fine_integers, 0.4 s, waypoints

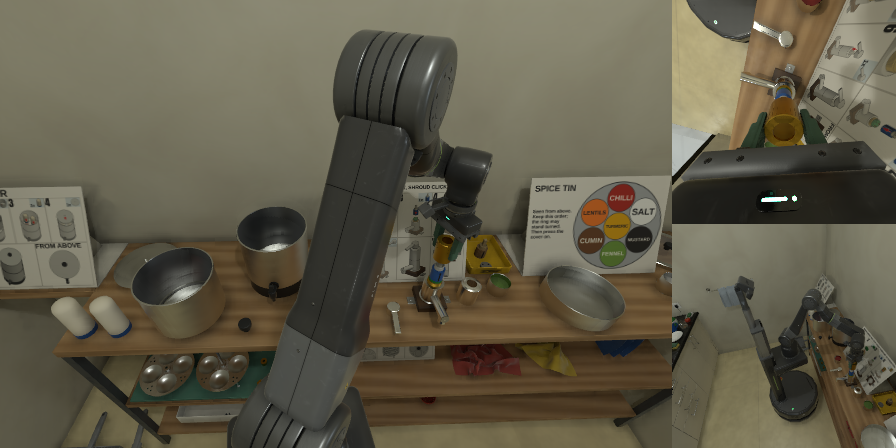R 377 -414 991, 0 0 -100, 98 22 0, 46. Base. Camera -87 -22 1531, 74 -18 -65, -24 -97 0
37749,-41416,99100,19593,24535,-65,4577,0,0,0

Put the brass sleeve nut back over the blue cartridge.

37709,-41467,93206,19614,24548,-57,3575,3,1,-1
